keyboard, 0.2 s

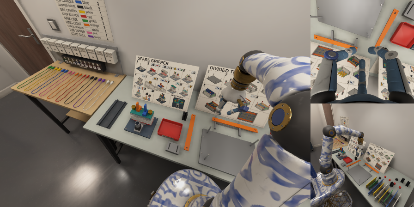R 329 469 376, 1 100 -2, -85 2 52, 34, tips 0 -25 146, 22 13 146, -22 12 146. Base. Camera 1477, 0 75 67, 100 0 0

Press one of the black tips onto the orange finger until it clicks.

> d45 s10 e5
